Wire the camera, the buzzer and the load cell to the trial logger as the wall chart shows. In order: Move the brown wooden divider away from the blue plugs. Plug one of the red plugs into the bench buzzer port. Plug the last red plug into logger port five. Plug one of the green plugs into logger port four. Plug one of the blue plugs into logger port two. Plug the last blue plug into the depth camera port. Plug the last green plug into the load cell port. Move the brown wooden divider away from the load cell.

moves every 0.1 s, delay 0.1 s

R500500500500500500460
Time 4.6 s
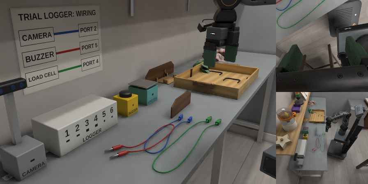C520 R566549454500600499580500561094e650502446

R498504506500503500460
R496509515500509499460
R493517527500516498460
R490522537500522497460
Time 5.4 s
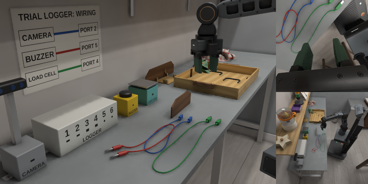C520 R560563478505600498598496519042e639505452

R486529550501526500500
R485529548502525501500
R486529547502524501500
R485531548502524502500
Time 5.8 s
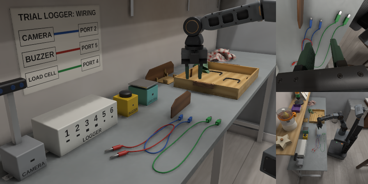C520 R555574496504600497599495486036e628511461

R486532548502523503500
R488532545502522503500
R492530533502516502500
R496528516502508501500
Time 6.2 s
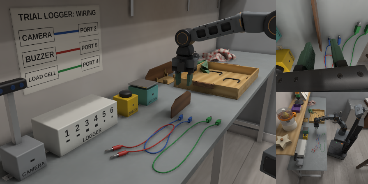C520 R549589517501600498587499451036e619520472

R499519504
hold
hold
R499499500
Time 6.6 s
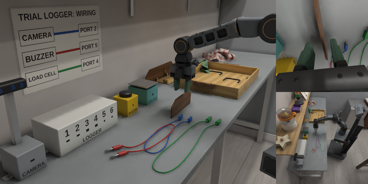C520 R548596520500600500585500447036e616524475

hold
R500502500
R501508501
R502516502500501501500
R502521502
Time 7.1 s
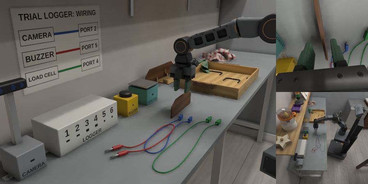C520 R548597520500600500585500447036e616524475

R501522501
R501521501
R501517501
R501509500
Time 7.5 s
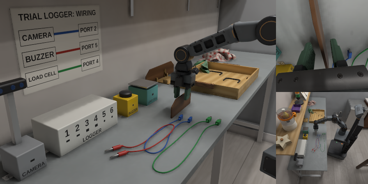C520 R549606521499600500585501447036e615526477

R500503500
hold
R500500500500500500464
hold
hold
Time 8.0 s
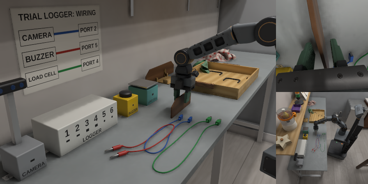C520 R549609521499600500585501447036e614527477

hold
hold
hold
hold
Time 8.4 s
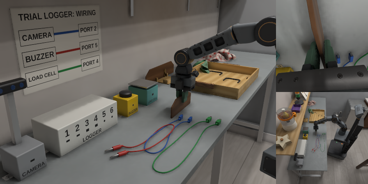C520 R549608521499600500584501447014e614526477

hold
hold
hold
R501488501
R505478501
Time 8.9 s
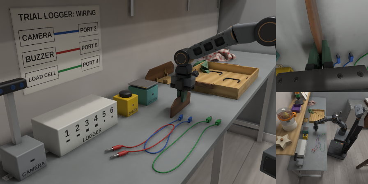C520 R549608521499600500585501447005e614526477

R521477503499500499500
R540485505498499498500
R553493507
R558498506
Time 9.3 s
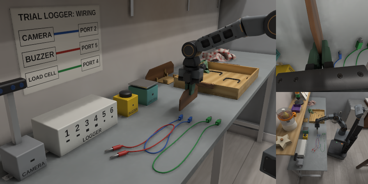C520 R560600522500600498585499447005e621520476

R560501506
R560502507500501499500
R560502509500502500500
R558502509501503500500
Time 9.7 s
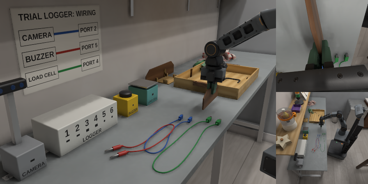C520 R582601525500600498585499447005e635511472

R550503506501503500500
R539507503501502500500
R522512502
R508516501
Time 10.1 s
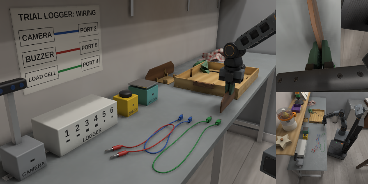C520 R603602527499600499583500444005e645507469

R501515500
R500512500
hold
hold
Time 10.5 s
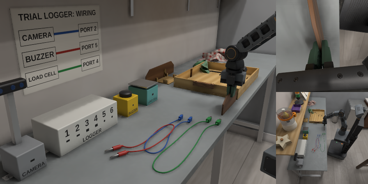C520 R605605528499600500583501444005e645507471

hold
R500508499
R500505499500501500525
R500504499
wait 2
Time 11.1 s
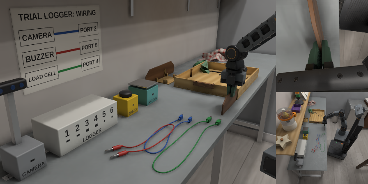C520 R605605528499600500582501443005e645507470

hold
R500500500500500500500
hold
hold
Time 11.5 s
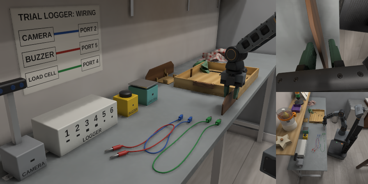C520 R605606528499600500582501443030e645508470

hold
R500490501
R500479501
R501470501
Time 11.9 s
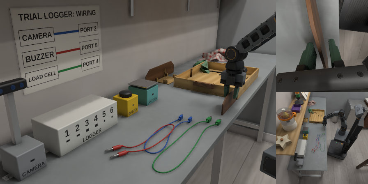C520 R605605528499600500582500443030e645507470

R501465501
R500461501
R500461500
R500469499
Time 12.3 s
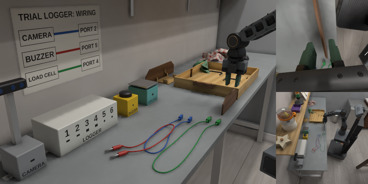C520 R606590528499600500582501443030e649505464

R500478499
R500488500
hold
R500500500
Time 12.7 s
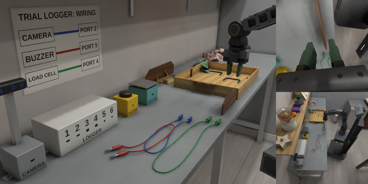C520 R606580528499600500582501443030e651504461

hold
hold
B500500505
B500500515
B500500527
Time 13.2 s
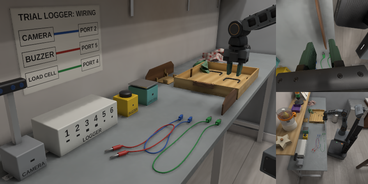C520 R606580528499600500582501443030e651504461

B500500537
R499500500 B500500546
B500500555
R499500499 B500500563
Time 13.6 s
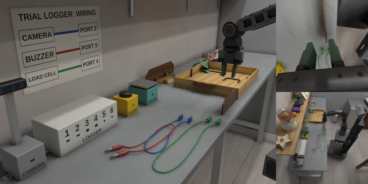C520 R596580521499600500588501452030e648504459

B500500569
B500500574
B500500579
B500500581
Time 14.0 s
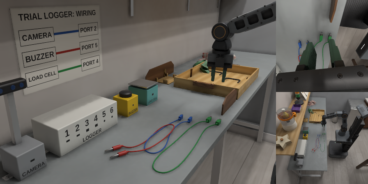C520 R580580504499600500595501470030e644504454

B500500581
B500500582
R500500500500499500500 B500500580
B500500577
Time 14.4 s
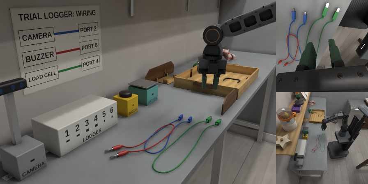C520 R566580480499600500600501494030e639504447

B500500573
B500500567
B500500559
B500500550
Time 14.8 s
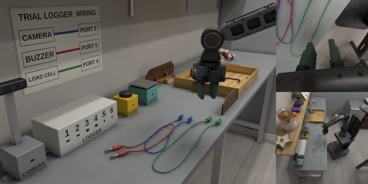C520 R558580456500600500599501516030e637504440

B500500540
R500500501 B500500531
B500500521
R500500501500501500500 B500500510
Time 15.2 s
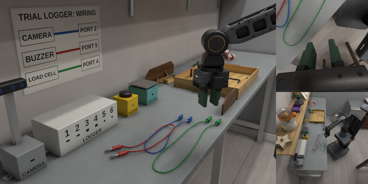C520 R556580442500600499596501529030e637504435

R500500501 B503500507
B509500514
B518500527
B526501541
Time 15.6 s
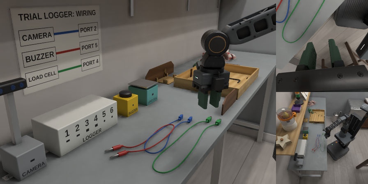C520 R555580438499600499595501531030e635504434

R499501499 B533502553
B539502563
B544503568
B548503573
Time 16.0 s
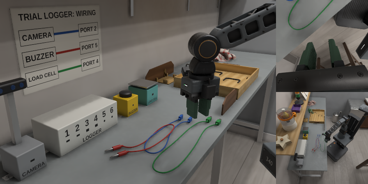C520 R542580420500600499589501545030e622504428

R500499499 B550504577
R500500499 B550503576
B548503574
B546503570
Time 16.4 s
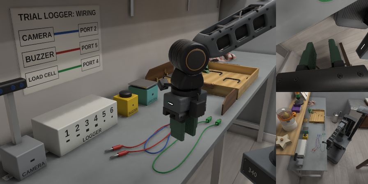C520 R528580389500600499577501564030e604504415

B541503565
B536502554
B529502542
B521501531
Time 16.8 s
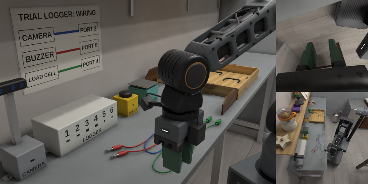C520 R521580361500600499564500577030e591504401

R500499501 B512501519
R500499502
hold
hold
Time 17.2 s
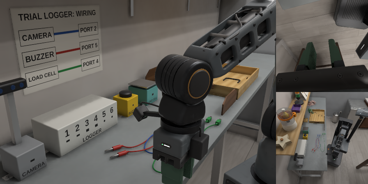C520 R520580351500600499558500581030e587504396

hold
hold
R495503511500496500503 B500500500
R490506524500492499500
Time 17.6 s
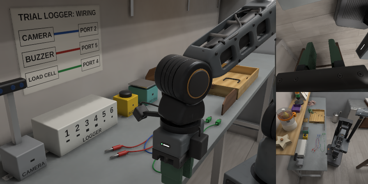C520 R519580352500600499558501581030e587504396

R484510538499487499500
R480512547499483499500
R479513553499481499495
R479513554499481499500
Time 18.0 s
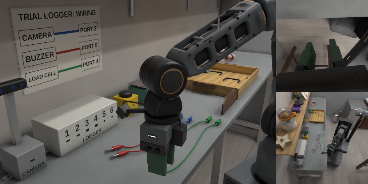C520 R512585369502600498540501592033e585504399

R479514555498480500500
R478515555498480502506
R477515557499480503500
R477514557499480503500
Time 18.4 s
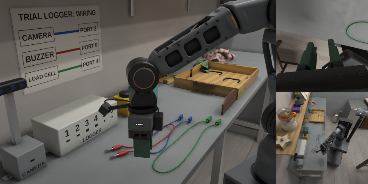C520 R503591392502600495512504599028e579505403

R476514556499479503500
R475514555500478504500
R476515555501478505500
R477516555501477506500
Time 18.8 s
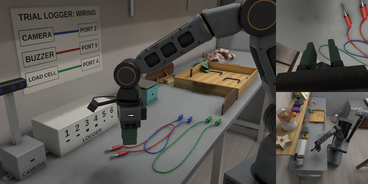C520 R493597416499600494481506598028e570509409

R478517552502477506500
R481517547502480506500
R488520532502487505500
R495521516501493503500
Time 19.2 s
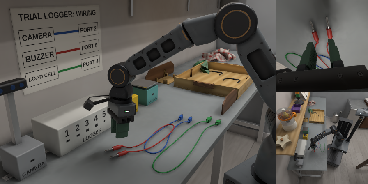C520 R484604436493600494452502588028e561514418

R498514504
R499505501
R500500500501500500500
hold
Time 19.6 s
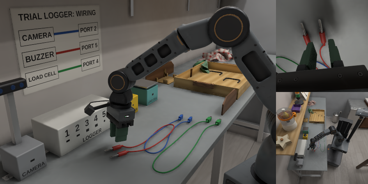C520 R484609439491599494449501586028e558517420

hold
R500512502499500501500
R500524504498500503500
R500526504
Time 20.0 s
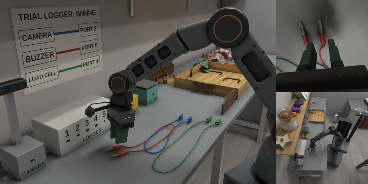C520 R484612439491599494449500586028e558517421

R500520502
R500511500
R500504500
hold
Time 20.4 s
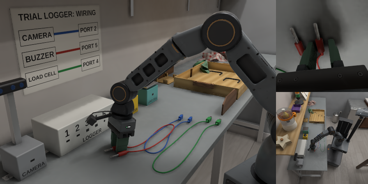C520 R483619440489599493449500586028e555520422

R500502500500500500472
hold
hold
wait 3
R500502500
